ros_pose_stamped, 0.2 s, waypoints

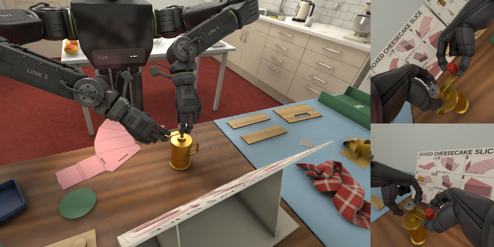R 525 66 957, -23 67 -71, 95 32 0, 24, tips 13 21 105, 20 58 106, 5 57 105, -8 34 56, -18 33 50. L 512 128 957, -3 0 -100, -100 4 3, 34, tips 13 -16 105, 20 -63 106, 5 -62 105, -8 -34 54, -18 -33 50. Base. Camera 957 -46 1316, -74 31 -59, 34 94 7
right_pose: {position: {x: 0.5246, y: 0.0658, z: 0.9568}, orientation: {x: -0.538, y: -0.752, z: -0.222, w: 0.310}}
right_gripper: {position: 0.0240}
right_thumb: {thumb_x: 0.0125, thumb_y: 0.0210, thumb_z: 0.1046}
right_index: {index_x: 0.0196, index_y: 0.0577, index_z: 0.1056}
right_middle: {middle_x: 0.0049, middle_y: 0.0575, middle_z: 0.1055}
right_ring: {ring_x: -0.0081, ring_y: 0.0341, ring_z: 0.0555}
right_little: {little_x: -0.0182, little_y: 0.0330, little_z: 0.0499}
left_pose: {position: {x: 0.5125, y: 0.1281, z: 0.9572}, orientation: {x: 0.692, y: -0.722, z: -0.009, w: 0.010}}
left_gripper: {position: 0.0337}
left_thumb: {thumb_x: 0.0130, thumb_y: -0.0162, thumb_z: 0.1048}
left_index: {index_x: 0.0199, index_y: -0.0627, index_z: 0.1057}
left_middle: {middle_x: 0.0054, middle_y: -0.0623, middle_z: 0.1050}
left_ring: {ring_x: -0.0081, ring_y: -0.0337, ring_z: 0.0535}
left_little: {little_x: -0.0177, little_y: -0.0326, little_z: 0.0499}
base: {forward: 0.0000, left: 0.0000, turn_left: 0.000}

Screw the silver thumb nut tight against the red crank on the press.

right_pose: {position: {x: 0.5248, y: 0.0652, z: 0.9569}, orientation: {x: -0.537, y: -0.752, z: -0.223, w: 0.311}}
right_thumb: {thumb_x: 0.0126, thumb_y: 0.0212, thumb_z: 0.1040}
right_middle: {middle_x: 0.0049, middle_y: 0.0574, middle_z: 0.1055}
right_ring: {ring_x: -0.0082, ring_y: 0.0343, ring_z: 0.0555}
right_little: {little_x: -0.0181, little_y: 0.0331, little_z: 0.0500}
left_pose: {position: {x: 0.5151, y: 0.1271, z: 0.9587}, orientation: {x: 0.890, y: -0.455, z: -0.003, w: 0.001}}
left_index: {index_x: 0.0200, index_y: -0.0632, index_z: 0.1055}
left_middle: {middle_x: 0.0055, middle_y: -0.0623, middle_z: 0.1049}
left_ring: {ring_x: -0.0081, ring_y: -0.0338, ring_z: 0.0549}
left_little: {little_x: -0.0173, little_y: -0.0325, little_z: 0.0500}
base: {forward: 0.0000, left: -0.0001, turn_left: 0.000}
